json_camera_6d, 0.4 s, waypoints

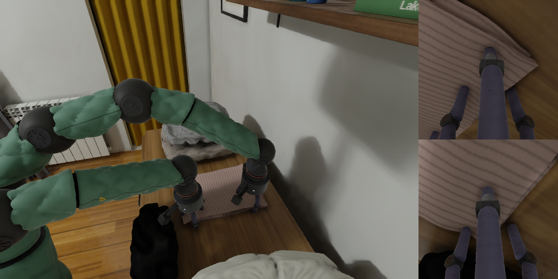R -53 251 722, 6 71 70, 97 13 -21, 63. L 143 214 762, 0 74 67, 97 17 -19, 63. Camera 645, -3 -81 -59
{"right": {"position": [-0.053, 0.251, 0.722], "rotation": [0.241, -0.688, 0.685, 0.969, 0.127, -0.214], "gripper": 0.063}, "left": {"position": [0.143, 0.214, 0.762], "rotation": [0.256, -0.648, 0.717, 0.967, 0.169, -0.192], "gripper": 0.063}}

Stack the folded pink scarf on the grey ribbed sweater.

{"right": {"position": [-0.053, 0.253, 0.723], "rotation": [0.241, -0.688, 0.684, 0.969, 0.126, -0.215], "gripper": 0.063}, "left": {"position": [0.143, 0.215, 0.764], "rotation": [0.256, -0.648, 0.717, 0.967, 0.168, -0.193], "gripper": 0.063}}
